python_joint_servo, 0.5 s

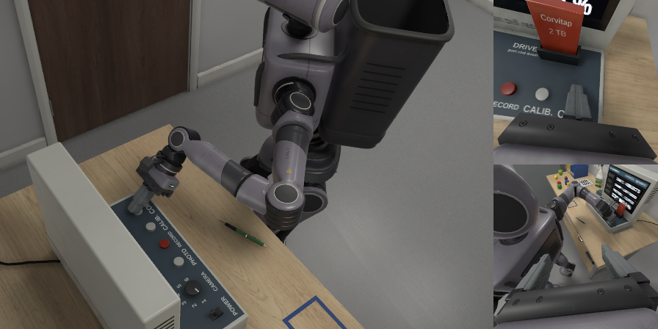R joints 101 26 -45 88 -43 92 -33, 317 -42 405, -34 75 -57, 87 48 10, 94. L joints 105 93 -105 129 -134 84 83, 400 499 77, 48 49 -73, 71 -70 0, 0. Torso joints 354. Camera 154 1294 1153, -1 -68 -74, -99 -11 11
right.servo_j([1.771, 0.451, -0.789, 1.541, -0.755, 1.597, -0.571])
right.gripper.move(0.094)
left.servo_j([1.826, 1.623, -1.840, 2.244, -2.337, 1.466, 1.457])
left.gripper.move(0.000)
torso.move(0.354)

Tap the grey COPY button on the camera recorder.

right.servo_j([1.771, 0.451, -0.789, 1.540, -0.755, 1.598, -0.572])
left.servo_j([1.893, 1.560, -1.729, 2.265, -2.209, 1.620, 1.433])
left.gripper.move(0.040)
